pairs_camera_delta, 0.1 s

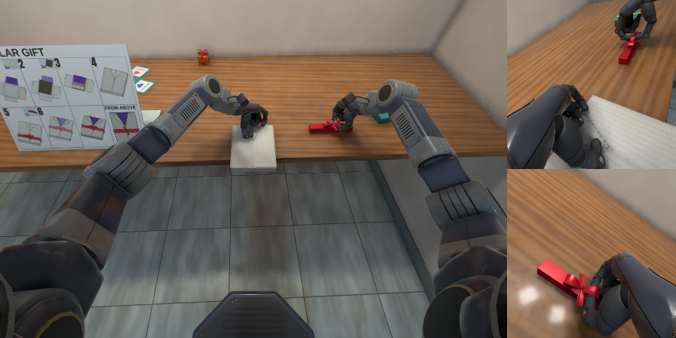R 289 -150 778, -17 60 78, -15 -80 58, 2, tips 18 33 106, 19 57 107, 6 44 73, -10 40 64, -21 39 58. L 16 -126 763, 29 74 61, -63 63 -45, 32, tips 15 -15 108, 16 -79 108, 6 -44 74, -10 -41 66, -21 -39 60. Base. Head 0 54. Camera 559, 0 -59 -81

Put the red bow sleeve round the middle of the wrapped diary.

R: position x=+0 y=+0 z=+1 rotation rx=-0.1 ry=+0.1 rz=+0.1 grip=-2 thumb thumb_x=+1 thumb_y=+10 thumb_z=-4 index index_x=+2 index_y=-11 index_z=-5 middle middle_x=+0 middle_y=+0 middle_z=-3 ring ring_x=+0 ring_y=+0 ring_z=-3 little little_x=+1 little_y=+1 little_z=-3 | L: position x=+0 y=+5 z=+5 rotation rx=-0.2 ry=+0.0 rz=+0.1 thumb thumb_x=-2 thumb_y=+0 thumb_z=+1 index index_x=+0 index_y=+1 index_z=+0 middle middle_x=+0 middle_y=+0 middle_z=-1 ring ring_x=+0 ring_y=+0 ring_z=+0 little little_x=+0 little_y=+0 little_z=+0 | base forward=+0 left=+0 turn_left=+0.0
